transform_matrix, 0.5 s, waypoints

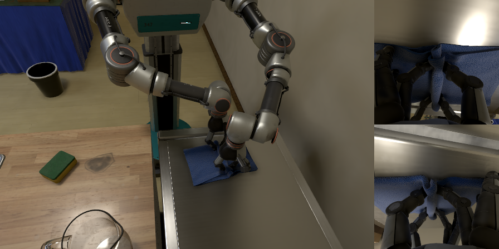R 566 126 871, 32 7 -94, -15 99 2, 6, tips 0 -22 144, 23 89 140, 0 2 146, -23 84 143. L 666 122 871, 3 1 -100, 0 -100 -1, 6, tips 0 15 144, 23 -79 145, 0 -9 145, -23 -79 145. Base. Camera 1025 -161 1578, -63 19 -75, 23 97 6
right matrix: -0.934 -0.154 0.322 0.566 -0.139 0.988 0.069 0.126 -0.329 0.020 -0.944 0.871; gripper: 0.006; thumb: 0.000 -0.022 0.144; index: 0.023 0.089 0.140; middle: 0.000 0.002 0.146; ring: -0.023 0.084 0.143
left matrix: 1.000 0.001 0.029 0.666 0.001 -1.000 0.014 0.122 0.029 -0.014 -0.999 0.871; gripper: 0.006; thumb: 0.000 0.015 0.144; index: 0.023 -0.079 0.145; middle: 0.000 -0.009 0.145; ring: -0.023 -0.079 0.145
base: 0.000 0.000 0.000

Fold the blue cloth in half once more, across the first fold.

right matrix: -0.936 -0.153 0.316 0.567 -0.137 0.988 0.072 0.131 -0.324 0.024 -0.946 0.903; gripper: 0.000; thumb: 0.000 -0.007 0.139; index: 0.023 0.088 0.141; middle: 0.000 -0.020 0.133; ring: -0.023 0.078 0.145
left matrix: 1.000 0.003 0.028 0.667 0.002 -1.000 0.015 0.128 0.028 -0.015 -0.999 0.903; gripper: 0.000; thumb: 0.000 0.001 0.138; index: 0.023 -0.078 0.145; middle: 0.000 0.012 0.134; ring: -0.023 -0.078 0.145
